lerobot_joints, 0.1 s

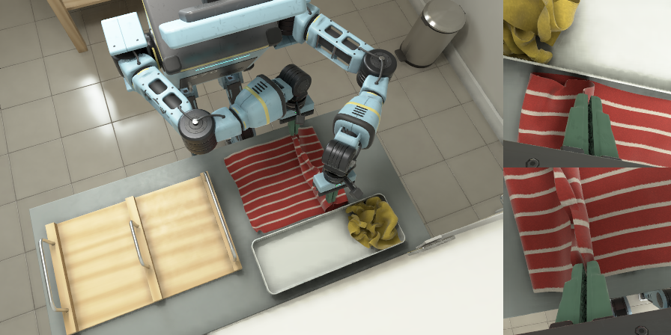R joints 122 -14 -87 92 -102 96 -74, 380 162 96, 31 0 -95, 0 -100 0, 3. L joints 121 32 -91 85 81 -82 53, 629 179 97, 29 0 -96, 0 -100 0, 2. Torso joints 411. Base. Camera 828 -200 1205, -32 16 -94, 35 93 4
{"right_j1.pos": 121.6, "right_j2.pos": -14.3, "right_j3.pos": -87.2, "right_j4.pos": 92.2, "right_j5.pos": -101.9, "right_j6.pos": 96.4, "right_j7.pos": -74.4, "right_grip.pos": 2, "left_j1.pos": 121.3, "left_j2.pos": 32.4, "left_j3.pos": -90.5, "left_j4.pos": 84.8, "left_j5.pos": 80.7, "left_j6.pos": -82.3, "left_j7.pos": 53.1, "left_grip.pos": 1, "t1.pos": 411.1, "forward.pos": 0.0, "left.pos": 0.0, "turn_left.pos": 0.0}

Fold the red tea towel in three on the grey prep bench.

{"right_j1.pos": 121.6, "right_j2.pos": -14.3, "right_j3.pos": -87.1, "right_j4.pos": 92.2, "right_j5.pos": -102.0, "right_j6.pos": 96.4, "right_j7.pos": -74.4, "right_grip.pos": 1, "left_j1.pos": 121.3, "left_j2.pos": 32.4, "left_j3.pos": -90.5, "left_j4.pos": 84.9, "left_j5.pos": 80.7, "left_j6.pos": -82.3, "left_j7.pos": 53.1, "left_grip.pos": 0, "t1.pos": 411.1, "forward.pos": 0.0, "left.pos": 0.2, "turn_left.pos": 0.0}
